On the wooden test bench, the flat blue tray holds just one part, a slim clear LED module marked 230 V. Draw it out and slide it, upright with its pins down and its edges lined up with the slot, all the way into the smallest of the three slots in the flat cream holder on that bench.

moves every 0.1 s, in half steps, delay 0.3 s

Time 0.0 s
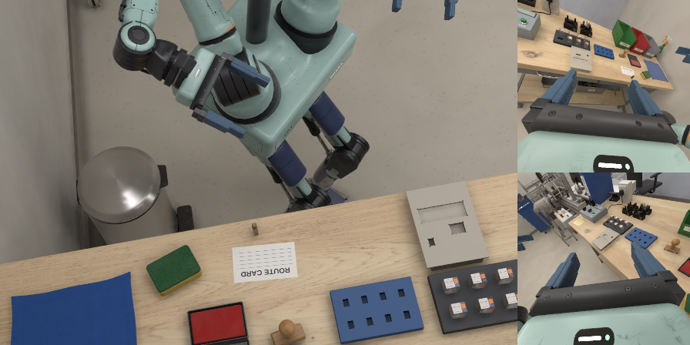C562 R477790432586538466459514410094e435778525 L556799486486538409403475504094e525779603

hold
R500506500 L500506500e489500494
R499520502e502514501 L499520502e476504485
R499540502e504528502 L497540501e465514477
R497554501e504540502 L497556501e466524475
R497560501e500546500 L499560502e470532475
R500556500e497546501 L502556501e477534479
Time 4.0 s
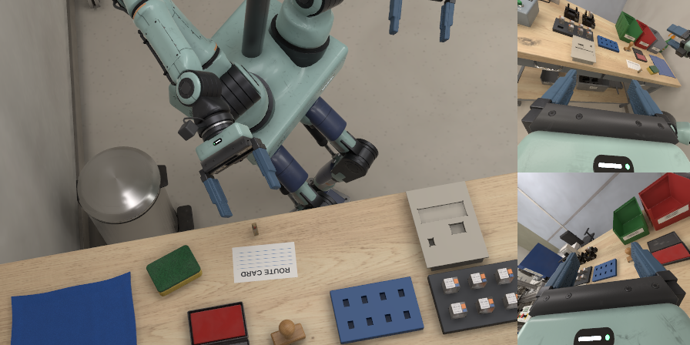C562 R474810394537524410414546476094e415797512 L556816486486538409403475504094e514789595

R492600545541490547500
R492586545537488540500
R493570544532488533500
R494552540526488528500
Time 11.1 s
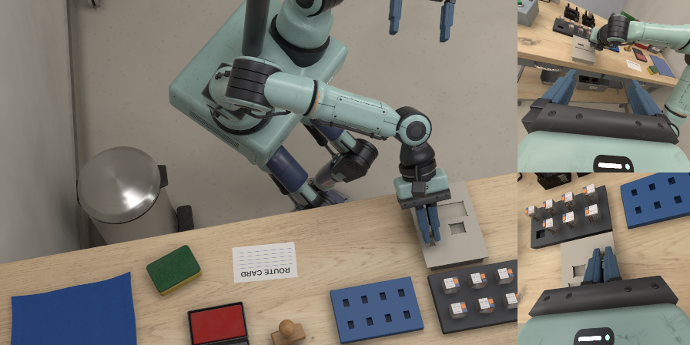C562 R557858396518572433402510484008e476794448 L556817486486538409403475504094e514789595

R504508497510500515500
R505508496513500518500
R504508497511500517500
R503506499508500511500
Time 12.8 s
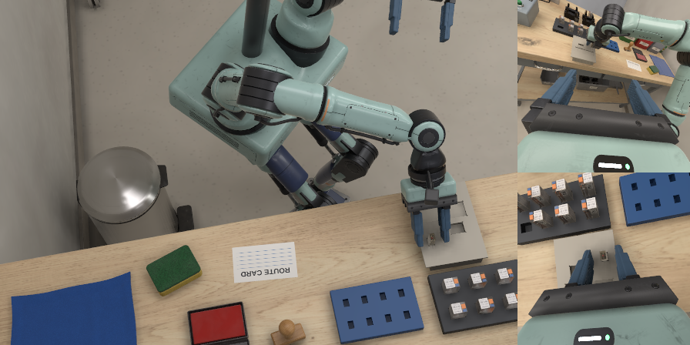C562 R558859395509580440401500485040e481797445 L556817486486538409403475504094e514789595

R496418529
R495420531500500500515
R495430531
R495444527
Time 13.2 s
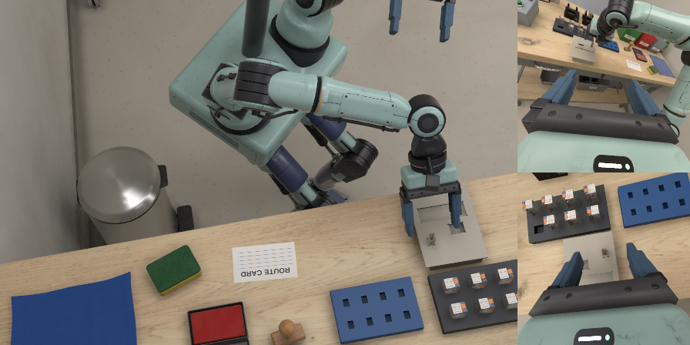C562 R557849399509579440401500485078e479795447 L556817486486538409403475504094e514789595

R498466517
hold
hold
hold
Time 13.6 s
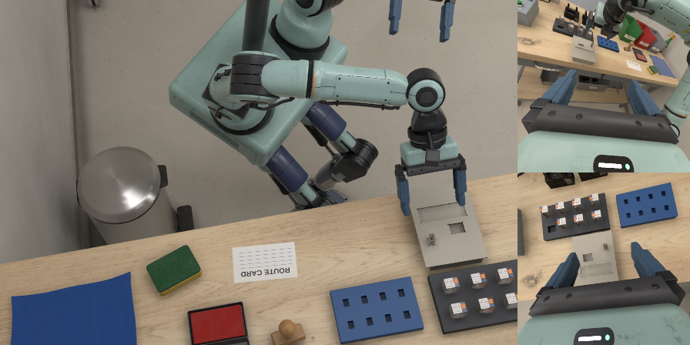C562 R556837404509580440401500485094e477793450 L556817486486538409403475504094e514789595

hold
hold
hold
hold
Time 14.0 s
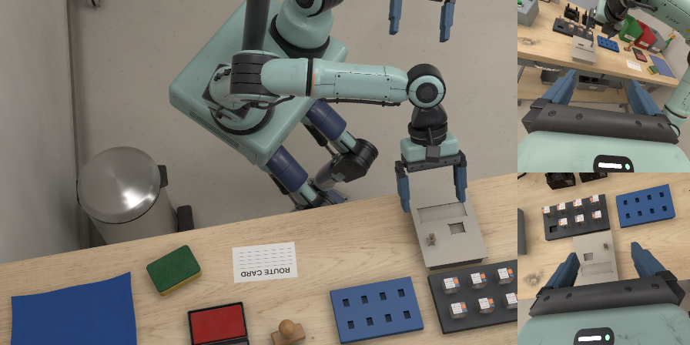C562 R556836404509580440401500485094e477793451 L556817486486538409403475504094e514789595

hold
hold
hold
hold
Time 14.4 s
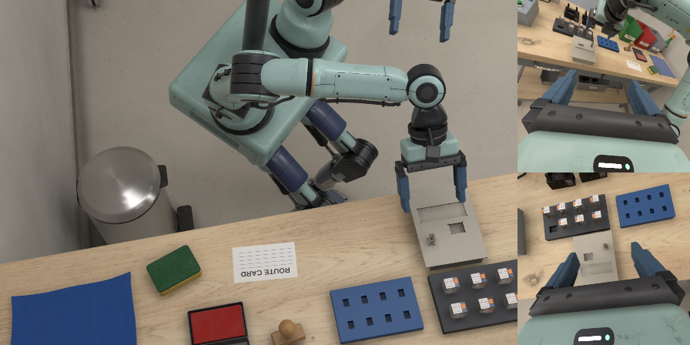C562 R556836404509580440401500485094e477793451 L556817486486538409403475504094e514789595

done
